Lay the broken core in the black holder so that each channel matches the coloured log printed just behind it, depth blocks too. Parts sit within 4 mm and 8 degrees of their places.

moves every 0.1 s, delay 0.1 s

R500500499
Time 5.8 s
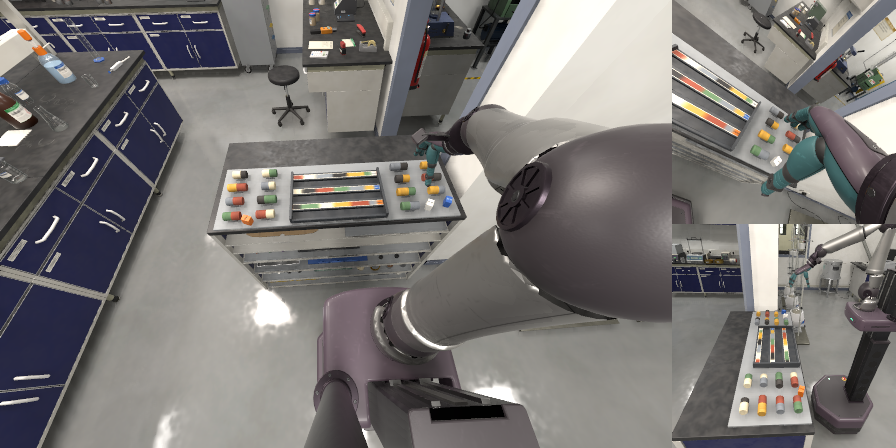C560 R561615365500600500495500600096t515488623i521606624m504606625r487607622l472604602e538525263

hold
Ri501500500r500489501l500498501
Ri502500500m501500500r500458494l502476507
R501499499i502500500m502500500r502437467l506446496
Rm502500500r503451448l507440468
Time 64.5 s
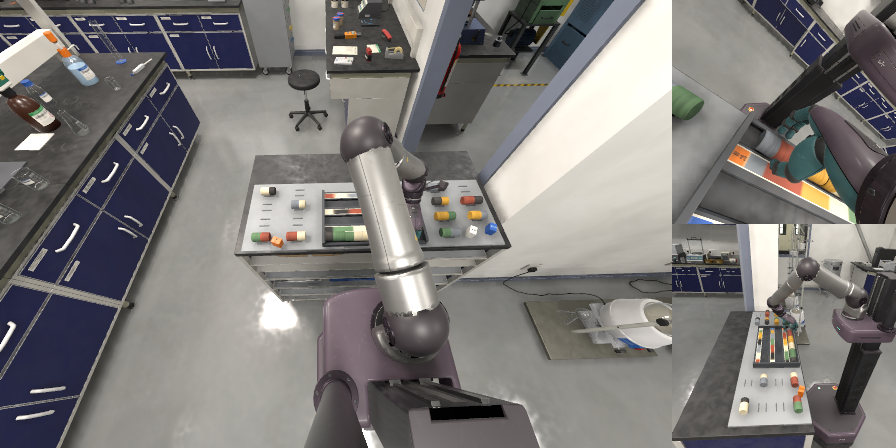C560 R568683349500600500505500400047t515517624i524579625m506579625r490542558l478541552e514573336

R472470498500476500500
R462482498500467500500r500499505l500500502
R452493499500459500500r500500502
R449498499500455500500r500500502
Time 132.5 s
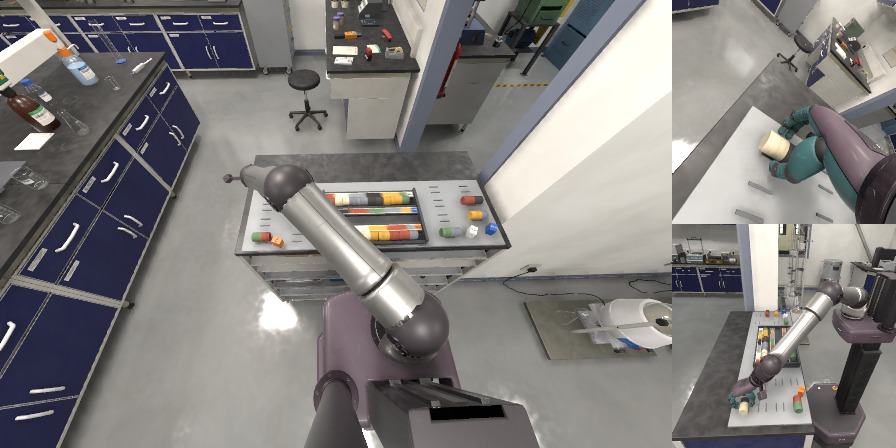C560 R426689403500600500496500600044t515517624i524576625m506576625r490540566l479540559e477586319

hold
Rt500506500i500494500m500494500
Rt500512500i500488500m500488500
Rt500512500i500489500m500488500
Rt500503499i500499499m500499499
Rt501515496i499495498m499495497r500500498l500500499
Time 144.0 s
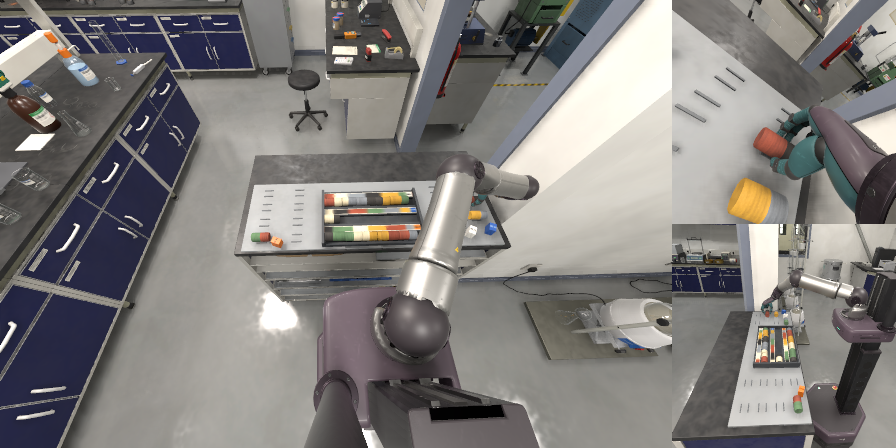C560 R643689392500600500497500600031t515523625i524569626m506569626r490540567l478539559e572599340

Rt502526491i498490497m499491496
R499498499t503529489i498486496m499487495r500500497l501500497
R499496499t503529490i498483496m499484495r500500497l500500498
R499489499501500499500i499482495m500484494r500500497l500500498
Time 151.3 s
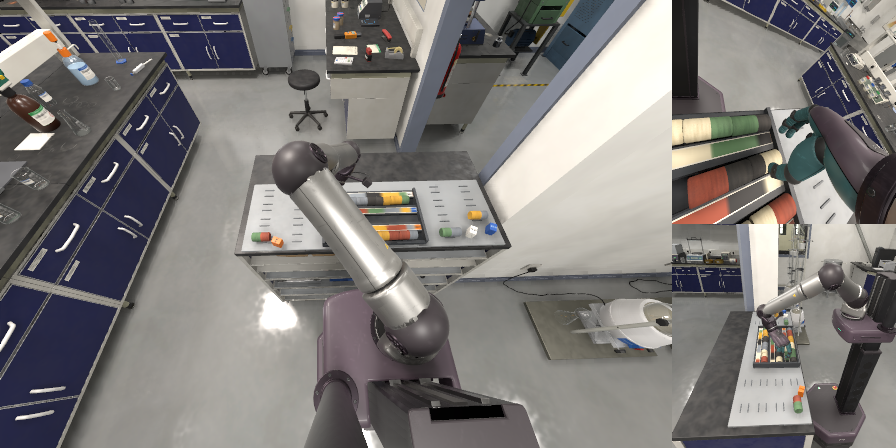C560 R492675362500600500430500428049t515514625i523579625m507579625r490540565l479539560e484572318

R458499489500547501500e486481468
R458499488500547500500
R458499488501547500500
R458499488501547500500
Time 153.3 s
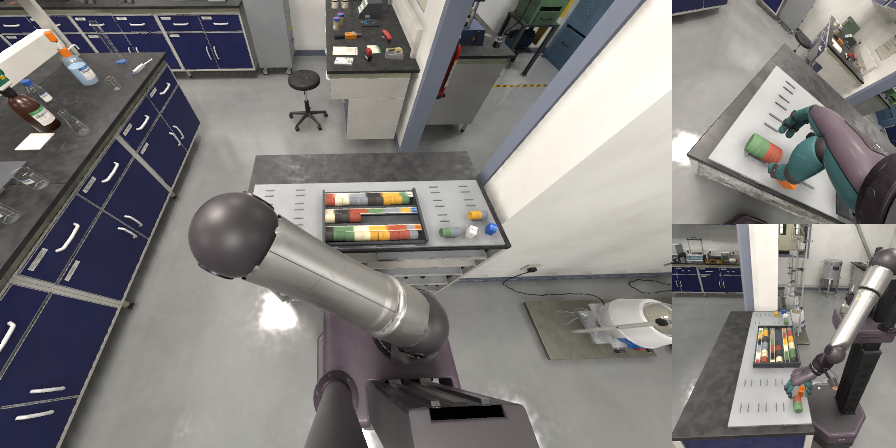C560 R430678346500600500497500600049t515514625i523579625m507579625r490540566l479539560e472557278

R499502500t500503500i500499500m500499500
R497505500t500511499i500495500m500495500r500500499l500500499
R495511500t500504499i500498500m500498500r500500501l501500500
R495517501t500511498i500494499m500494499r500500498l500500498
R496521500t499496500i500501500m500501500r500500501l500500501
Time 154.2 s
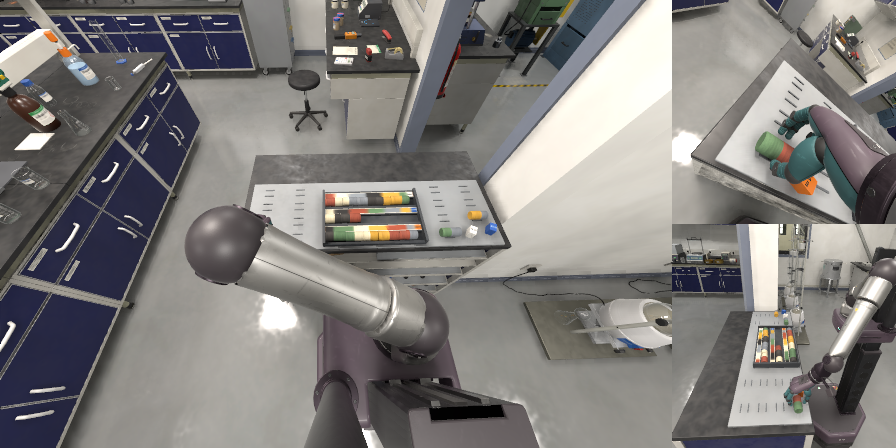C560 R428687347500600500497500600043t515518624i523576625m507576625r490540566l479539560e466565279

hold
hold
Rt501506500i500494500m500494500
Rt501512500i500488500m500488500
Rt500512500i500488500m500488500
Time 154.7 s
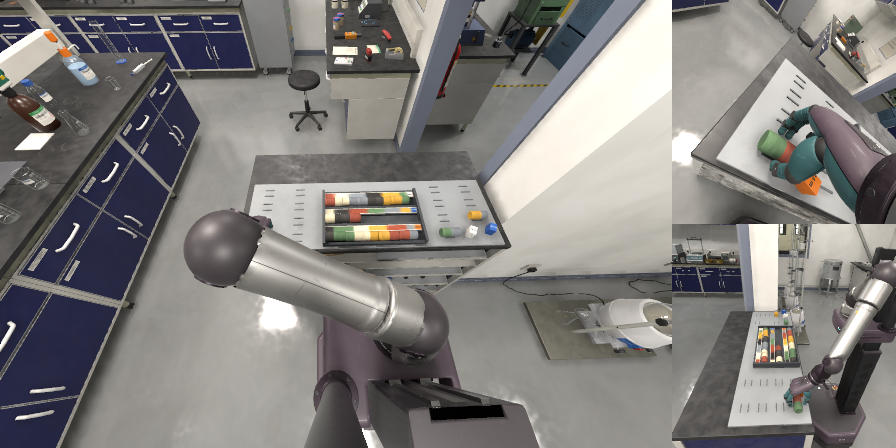C560 R428689347500600500497500600041t515519624i523575625m507575625r490540566l479539560e465566278

R501500500t500505499i500499499m500499499r500500499l500500499
Rt501517495i499495498m499495497r500500497l500500497
R501500499t503529490i498490496m499490495l501500497
Rt503529490i498487496m499488495r500500497
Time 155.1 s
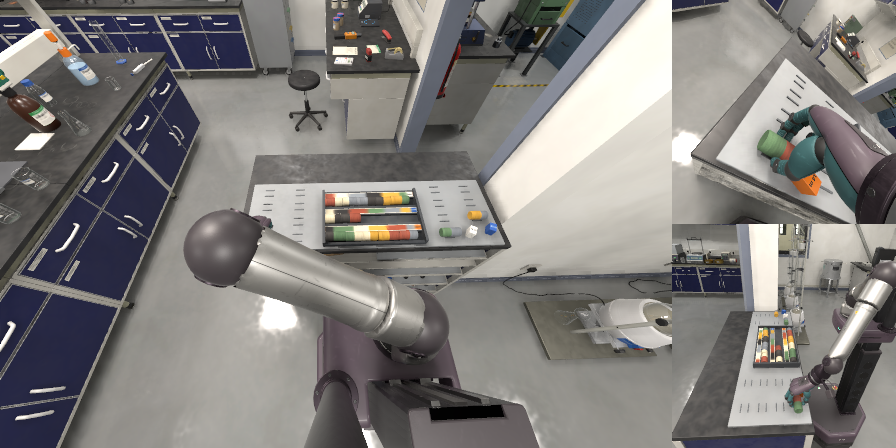C560 R428689347500600500497500600031t515524624i524570625m507570625r490540565l478539559e465566278

R502496500t503529490i498484496m499485495r500500497l501501497
R502490499501500501500r500500497
R502481499501499501500r500500497l500500498
R506465500500496501500r500500497l500500498
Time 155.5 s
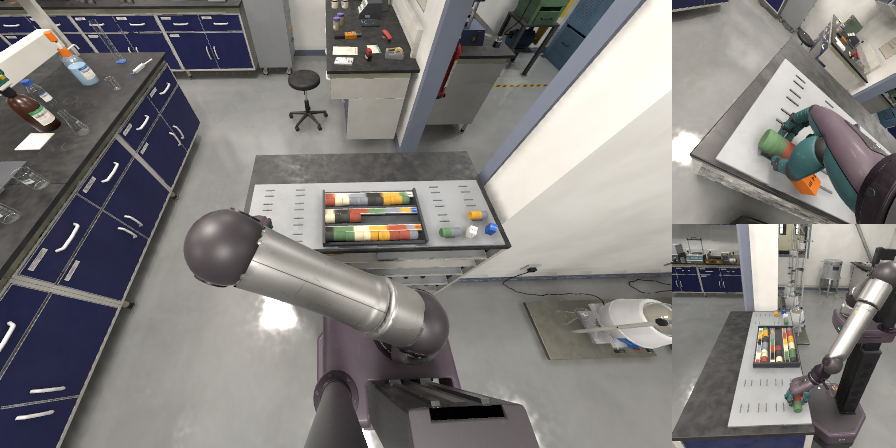C560 R428688347500600500497500600029t515525624i523570625m506570625r490540561l479540555e466566278

R512453502500490500500
R525458505500480500500r500501498l500501498
R536473507501470500500
R546489507500462500500
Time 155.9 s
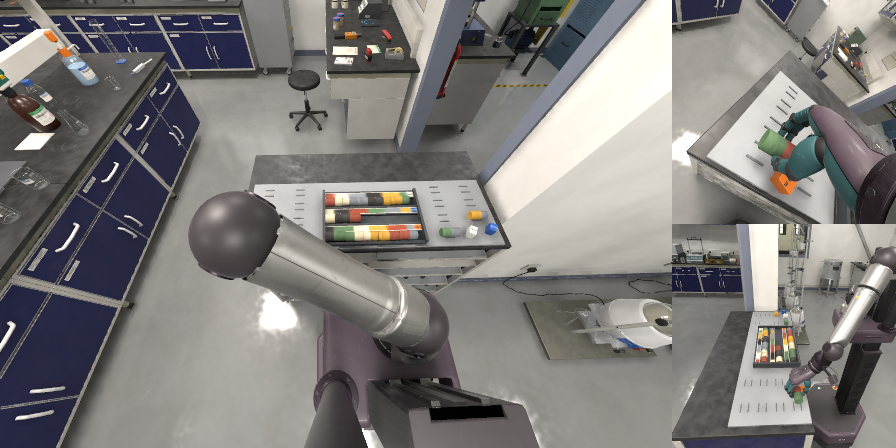C560 R432675348499600501486499599029t515525624i523570625m505569625r490540558l479540553e474555278

R551496506500458499500t502529490r500501499l500501499e496503490
R555498507500455499500e494508506
R556498509500453500500e499509528
R557498511500452501500r499501499e506509545
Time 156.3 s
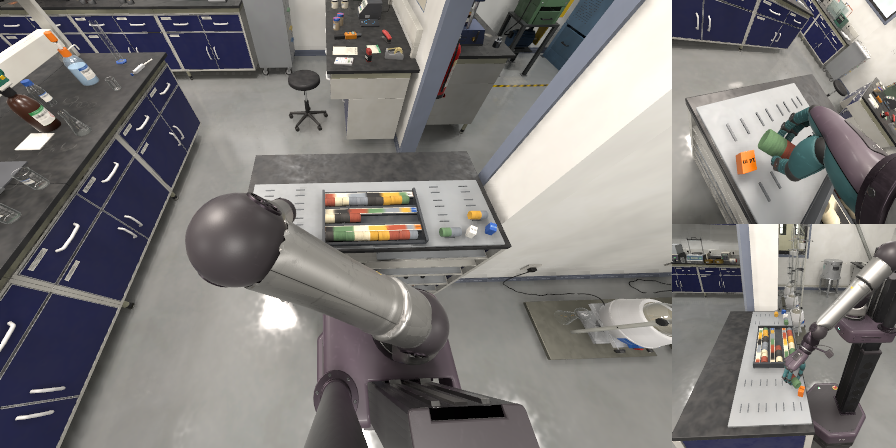C560 R448673351500600501441500581029t515525624i523569625m505569625r490541557l478541551e475553275

R558500511499452501500e511510555
R558500510499453500500e515513559
R558499510499453500500e517516559
R558499510500452500500e518519556
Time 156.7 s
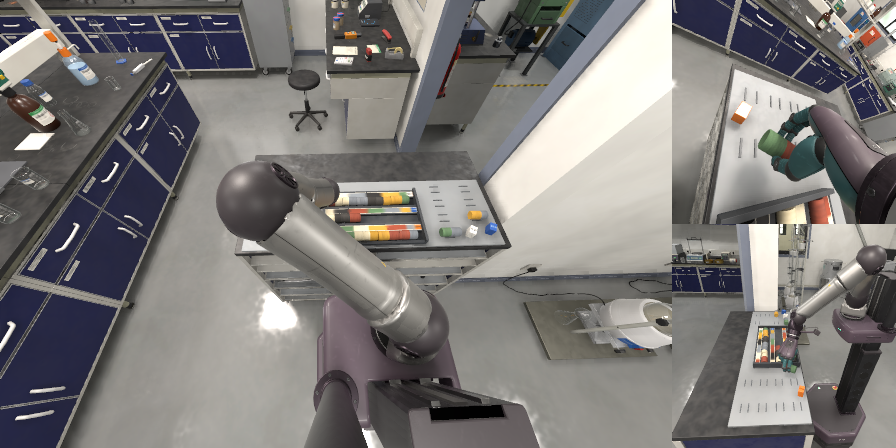C560 R467672355500600501406500535029t515525624i523569625m505569625r490542556l478542551e477556292

R558499510500452500500
R557500510499452500500
R557500511499452500500
R557500511499452500500
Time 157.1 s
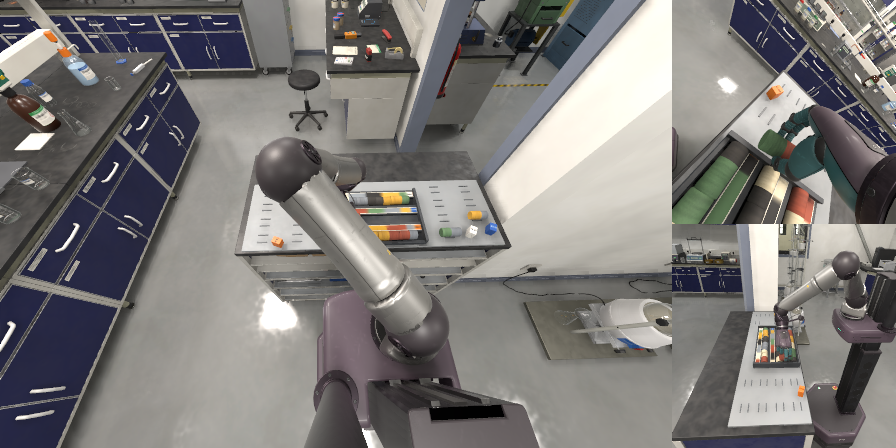C560 R487672358500600501403500477029t515525624i523569625m505569625r490542556l478542551e484563309

R558500511500452500500
R557500511500452500500
R557500512500452499500
R556500512500452499500
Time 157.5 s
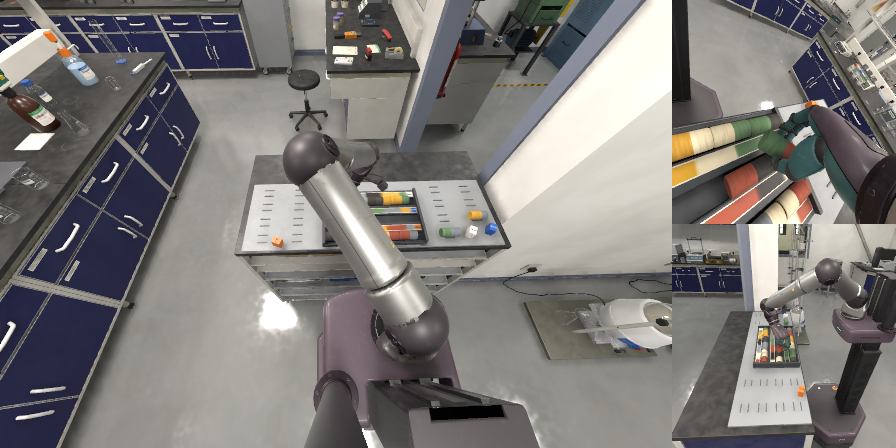C560 R507672362499600501431500428029t515525624i523569625m505569625r490542556l478542551e490570322

R555501512500453499500e506520516
R550505510500458500500e500522512
R542510508500464500500e497523510
R529511506500475499500e498517507
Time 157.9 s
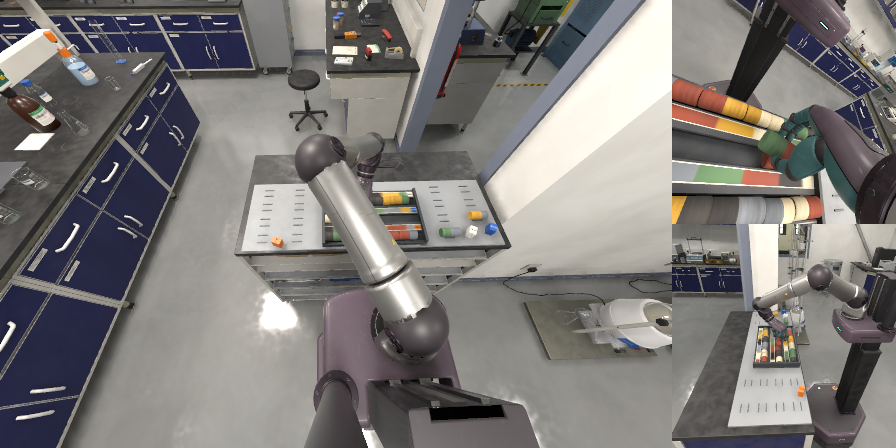C560 R526673366499600500480500402029t515525624i523569625m505569625r490542556l478542551e492577328

R517510504501485499500
R508506502501493499500t501529490r500501499
hold
hold
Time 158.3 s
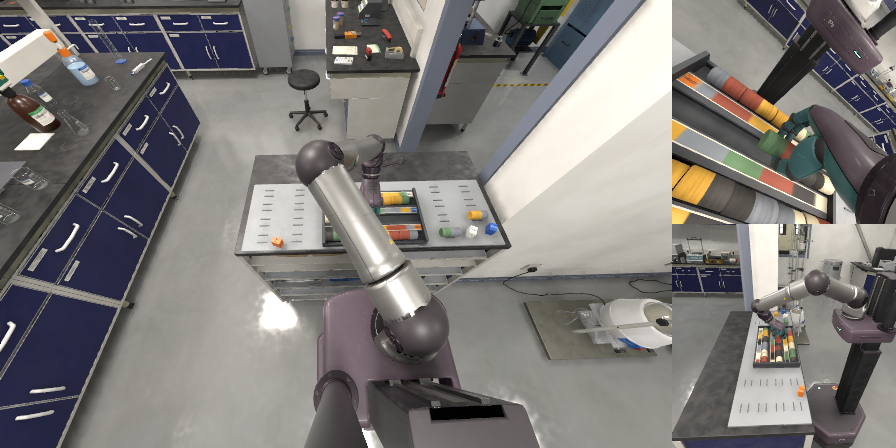C560 R533676368499600500503500400029t514525624i523569625m505569625r490542556l478542551e492581329

hold
hold
R501502499
R500506499500501500500
R500512499
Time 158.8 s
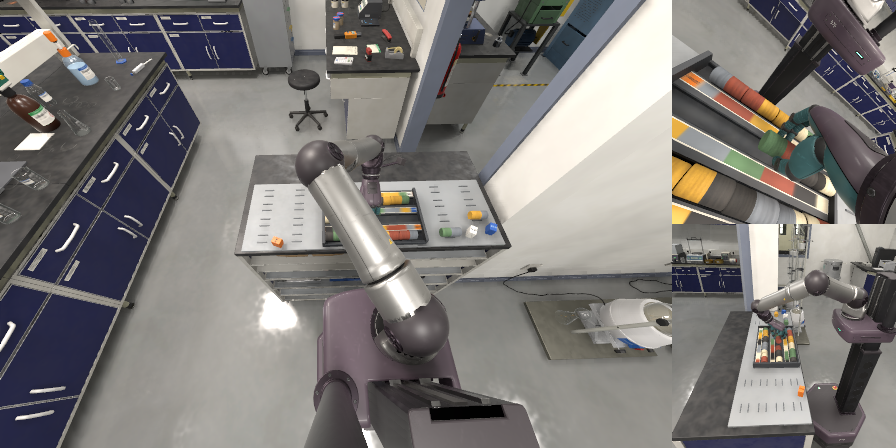C560 R533677368500600500504500400029t513525624i523569625m505570625r490543556l478542551e492581329

R500517499
R501518499
R500517499
R499513499
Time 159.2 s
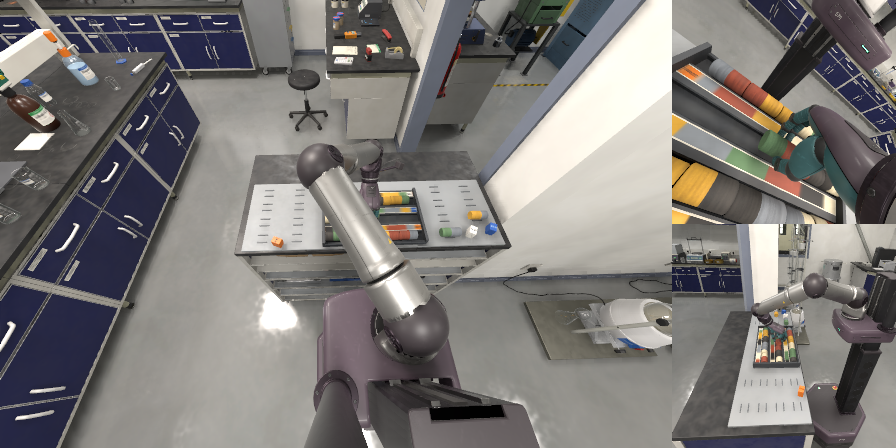C560 R533682368500600500503500400029t513525624i523569625m505570625r490543556l478542551e492584331

R498509499
hold
R499502499
hold
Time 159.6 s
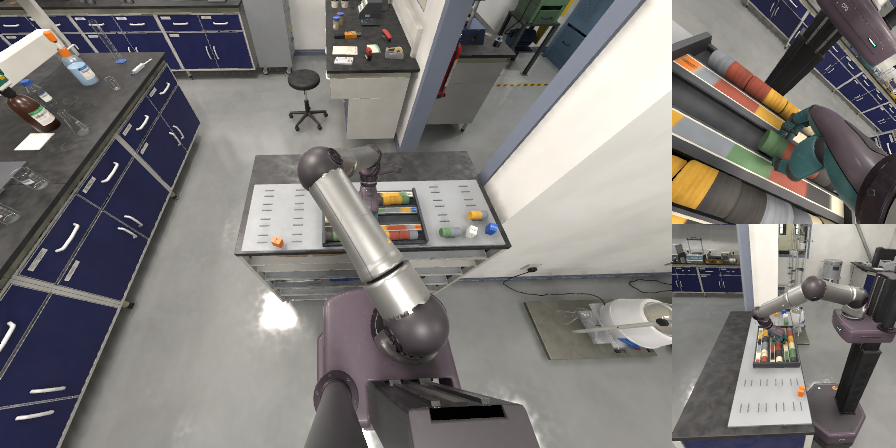C560 R532686368500600500503500400029t513525624i523569625m505570625r490543556l478542551e492587332

hold
hold
Rt503523493i499488497m500489496
Rt501508498i500496499m500496499
Rt500499500i500501500m500501500
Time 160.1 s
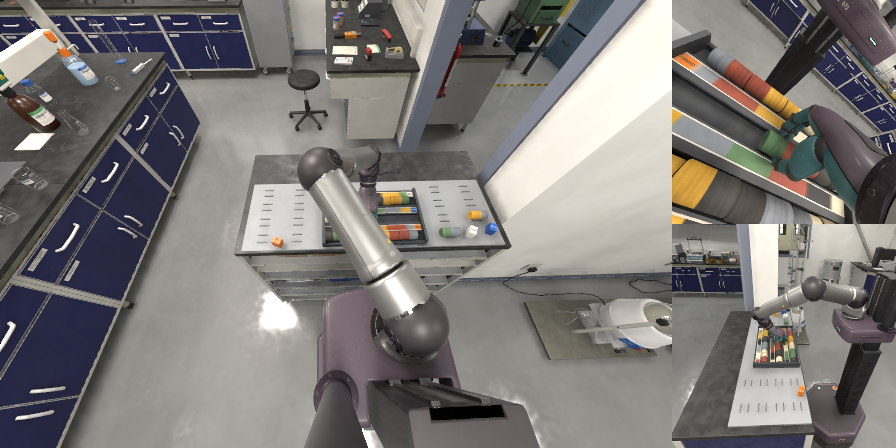C560 R532687368500600500503500400029t514525624i523569625m506570625r490543556l478542551e492587332

Rt500497500i500503500m500503500
R502493498t500496500i500505500m500505500
R503485498500502500500t501491500i500509500m500510500r500498504l501498502
R507473498500507500500i501506500m500506500r500499504l500498505
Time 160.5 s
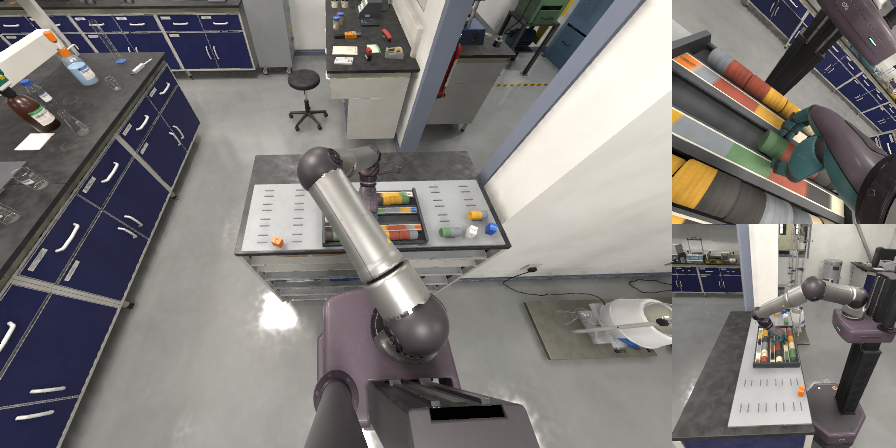C560 R532686368500600500503500400036t514521624i523573625m506573625r490543556l478542551e492587332

R513466497500513501500t501496500r500498507l501498505
R523471495500523501500m501500500l500500502
R532483493500533500500r500500503l500500502
R538494492500541500500r500500502l500500502
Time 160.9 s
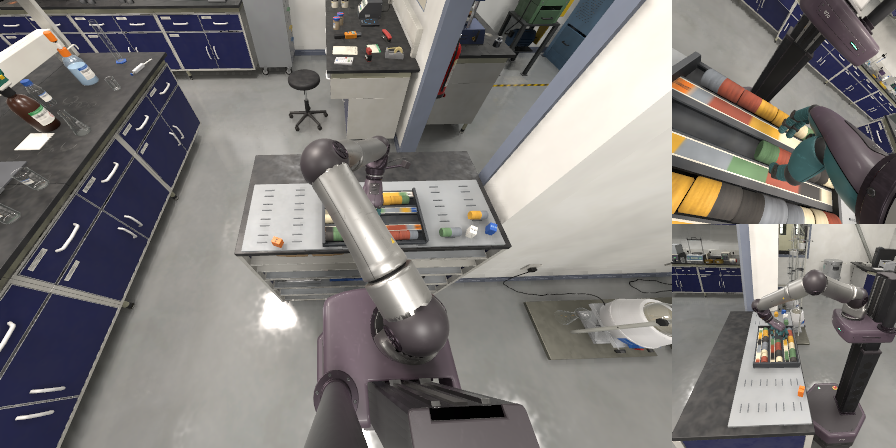C560 R536676367500600500489500401049t515515624i524579625m506579625r490540563l479539556e495580331

R541498492500545500500r500500502l501499503
R543499491500546501500r500500502l501500502
R543500491500546501500
R543500491500546500500r500500501l500500501
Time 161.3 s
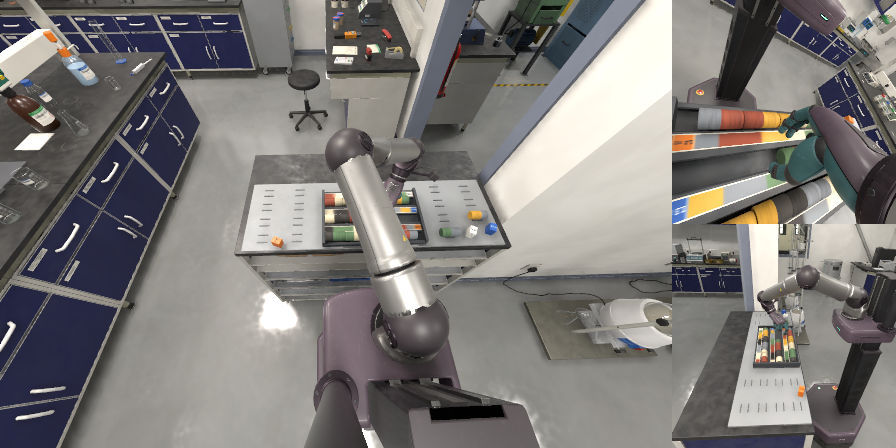C560 R549675365500600500441500419049t515515624i524579625m507579625r490540565l479539559e508579337

R543500491500546500500
R543499491500547500500
R543499490500547500500
R543499491500547500500e535499504
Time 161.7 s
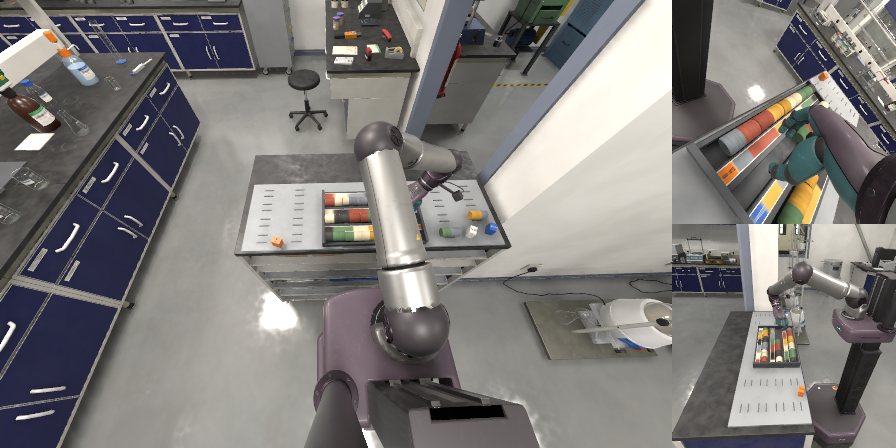C560 R564675362500600500407500464049t515515624i524579625m507579625r490540566l479539560e523578341

R543500491500546500500
R542500491500546500500
R542500491500546500500
R542499491501546500500
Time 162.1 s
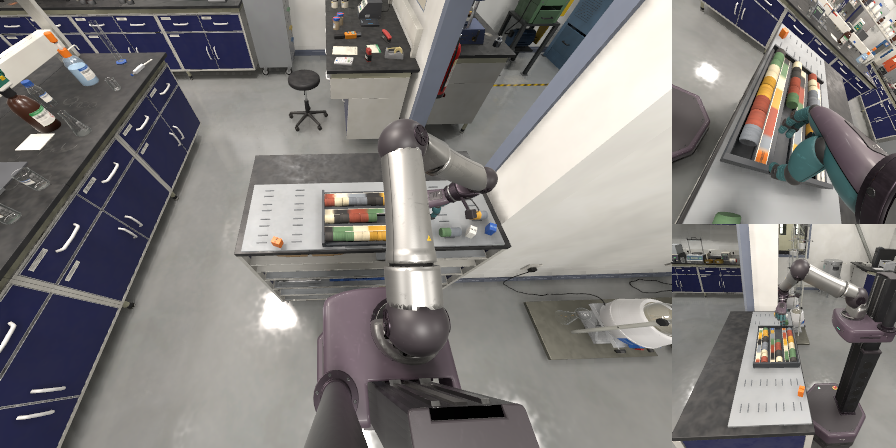C560 R579675359499600499402500520049t515515624i524579625m507579625r490540566l479539560e535578342

R542499491501546499500
R542500490500547499500
R542500490500547500500e515497497
R542500491500546500500
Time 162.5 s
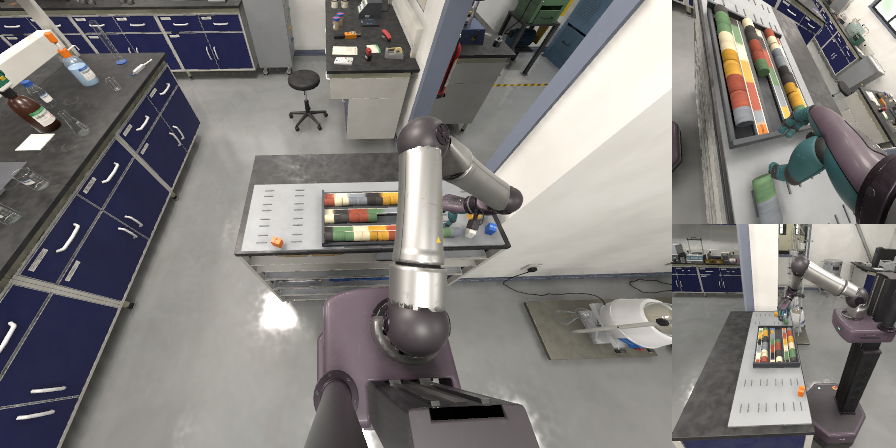C560 R594675357499600500429500570049t515515624i524579625m507579625r490540566l479539560e544576341

R541500491500544499500
R535504492500539499500
R529507493500533499500
R519509496500522499500
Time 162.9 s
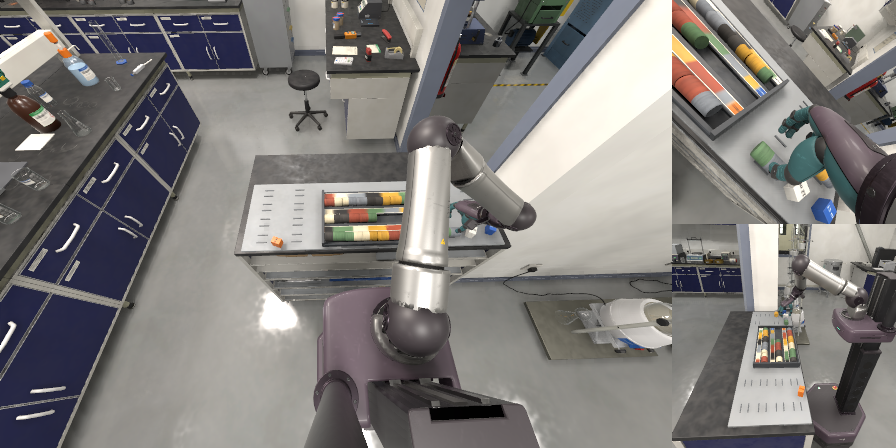C560 R608676354499600500475500597049t515515624i524579625m507579625r490540566l479539560e548575340

R511507497500513499500
R504504498
hold
R500500499500500500500
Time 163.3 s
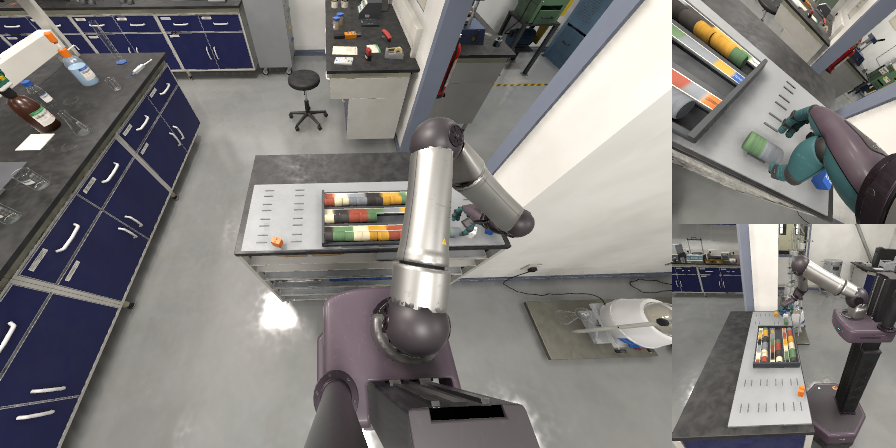C560 R614679353499600500496500600049t515515624i524579625m507579625r490540566l479539560e549576340

hold
hold
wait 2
R499499499
R498499499
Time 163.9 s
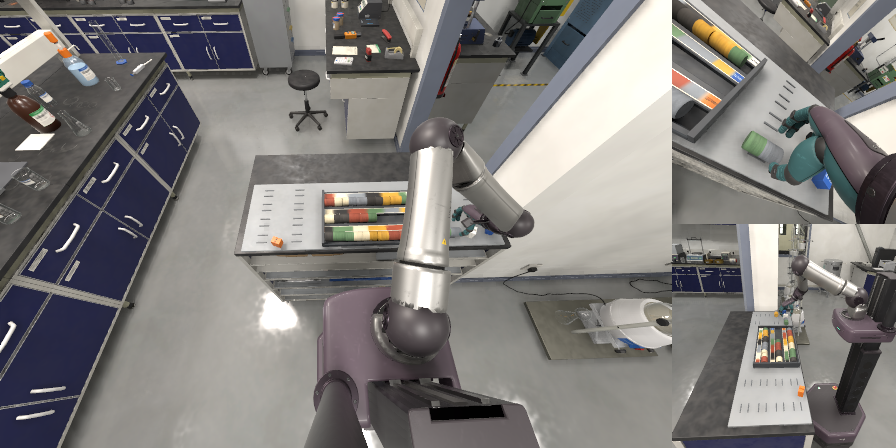C560 R614679353499600500496500600049t515515624i524579625m507579625r490540566l479539560e549576340

hold
hold
hold
R497502500t500501500m500499500
R495505500t501506500i500497500m500497499r500500499l500500499
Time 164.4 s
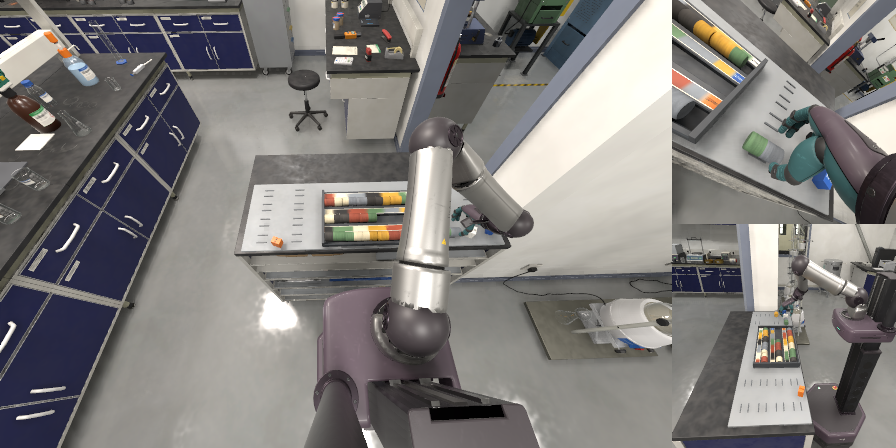C560 R613679353499600500496500600049t515515624i524579625m507579625r490540566l479539560e549576340

R493512500501500499500t500501500i500499500m500499500r500499500l501500500
R493517500t500507499i500496499m500496499r500500499l500500499e498513506
R494521500t500499500i500499500m500499500r500500501l500500501
R496521500500499500500
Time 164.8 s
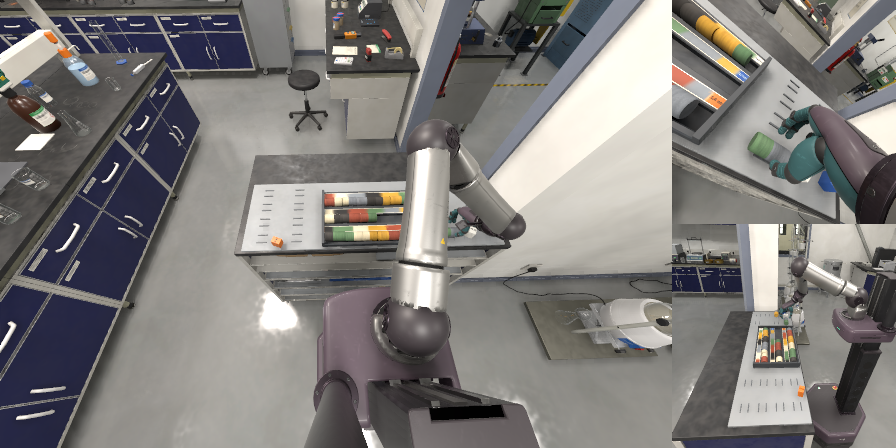C560 R611683354500600501496499600041t515520624i524575625m507576625r490540566l479539559e548578341

R499517499
R500511499
R500506499r500500499
hold
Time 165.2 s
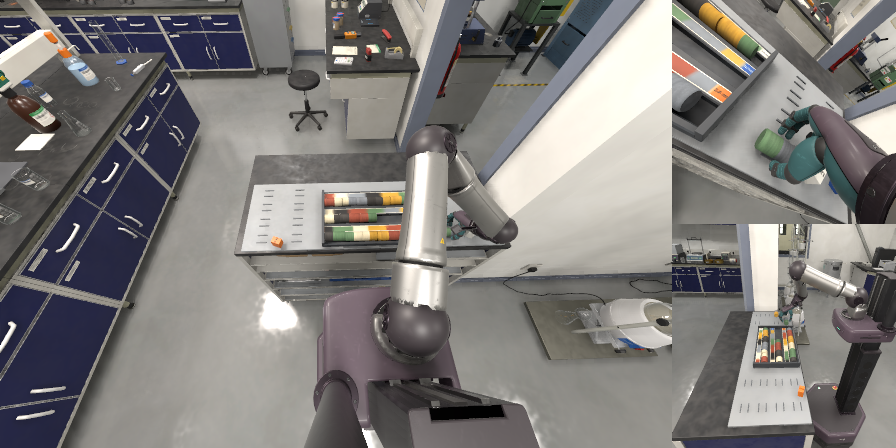C560 R611689354500600500495500600044t515517624i524576625m507576625r490540567l478539560e550582343

hold
R500499499
hold
Rt500506500i500494500m500495500
Rt500512500i500488500m500489500
Ri500489500m500489500
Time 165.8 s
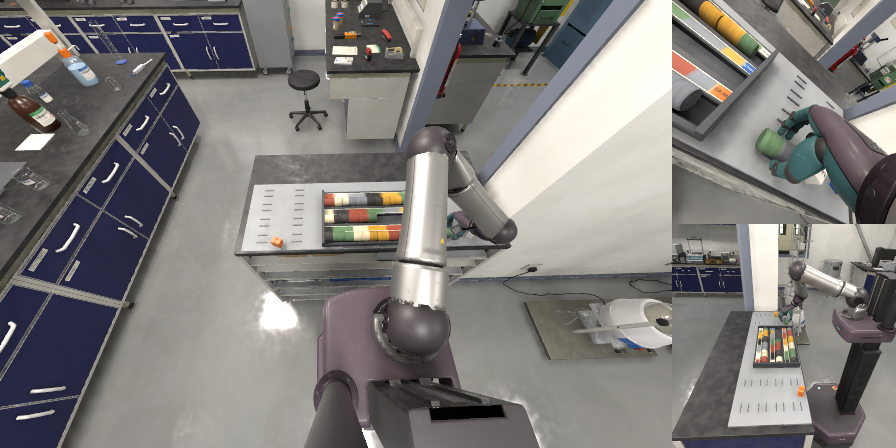C560 R611689354500600500495500600037t515520624i524572625m507573625r490540566l478539560e550583343

Rt500498500i500499500m500495500
Rt501511497i499495498m499497498r500500499l501500499
Rt502524493i498489496m499492496r500500497l501500497
Rt503533489i498485496m499488495
R500498499t503531490i498485496m500487495r500500497l501500497
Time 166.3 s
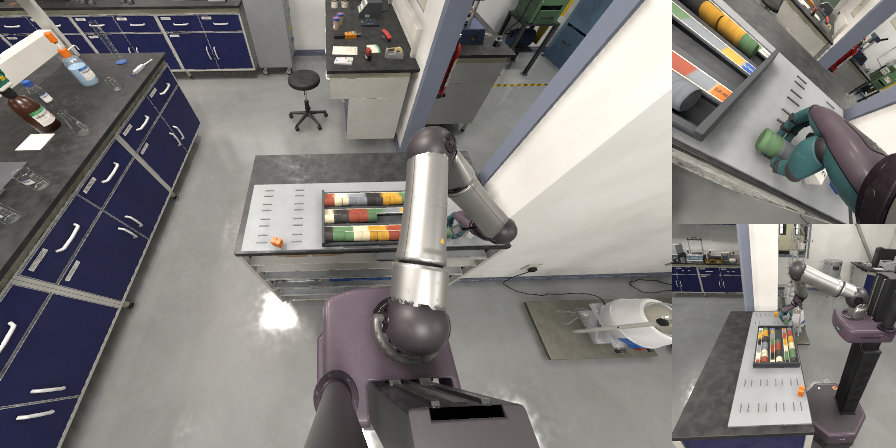C560 R611689354500600500495500600030t515523624i524568625m506569625r490540565l479539559e550583343

R500496499i498483496m500486495r500500497l501501497
R500490499i498483495
R499482499r500500497l500500498
R495468500t503531489l500500498
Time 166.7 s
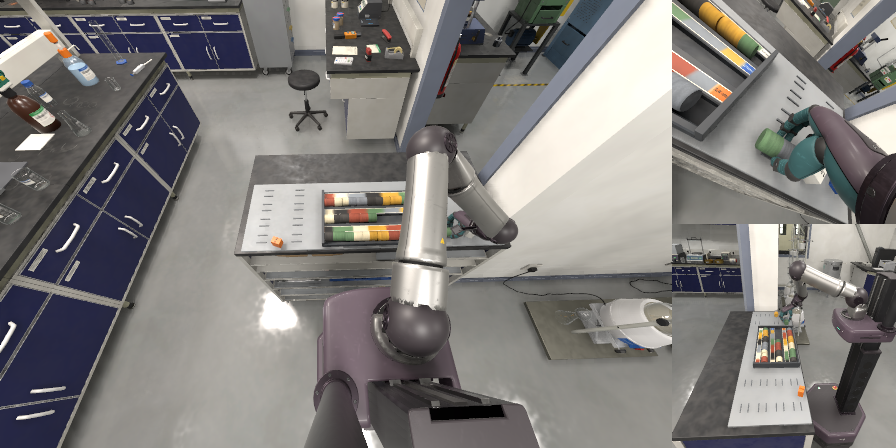C560 R611688353500600500495500600029t515524624i524568626m507568625r490540561l479540555e550582343

R489458502i498484495r500501497l500500498e477470490
R477462505e467472490
R464475508l500501498
R452488511
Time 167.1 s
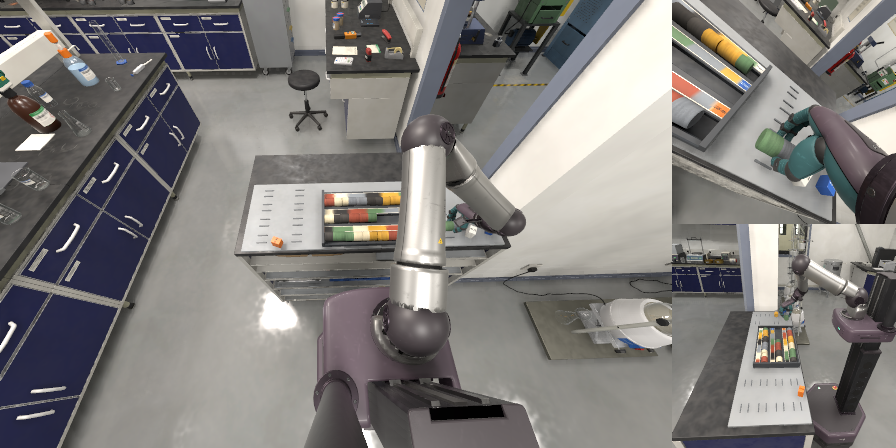C560 R607676355500600501496499600029t515524624i524568626m507568625r490541558l479540553e543573340

R445495514r499501499l500501499
R440498514
R439499514e448486483
R438499514499501501500r500501499l500501499e448488480
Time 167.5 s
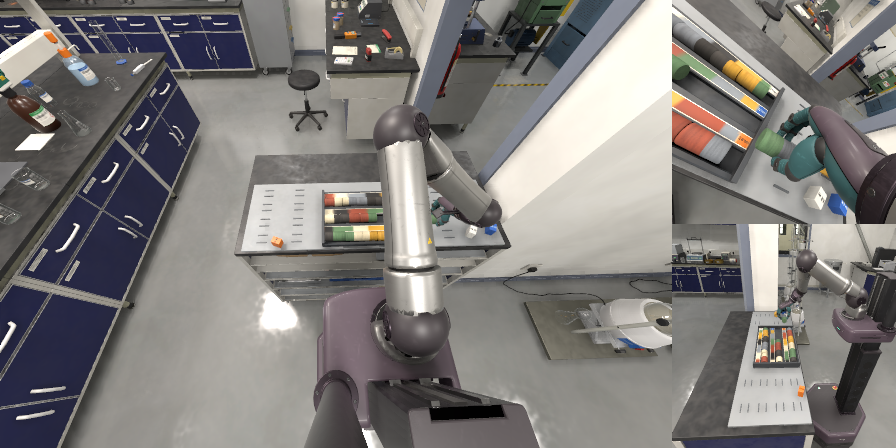C560 R589674359500600501495499600029t515524624i524568626m507568625r490541557l478541551e527566335

R439499515e450489477
R440499515e454489475
R442500514
R450503512
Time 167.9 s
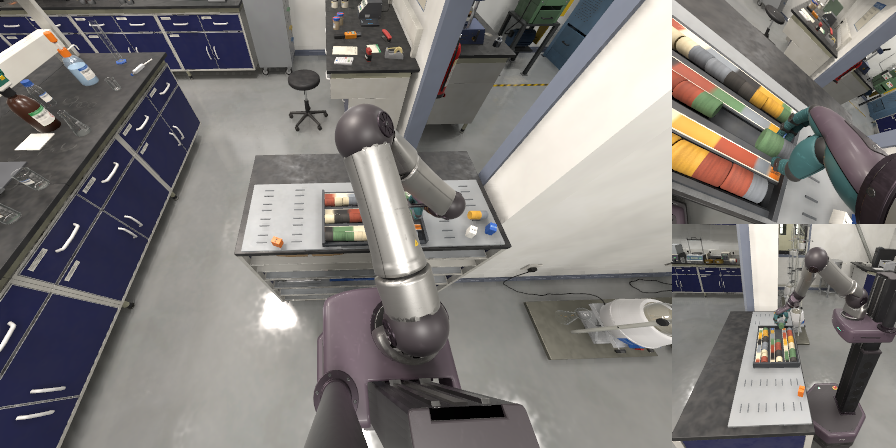C560 R568673364500600500496500600029t515524624i524568626m507568625r490542556l478542550e510562328

R459505509
R474505506501500500500
R485504503
hold
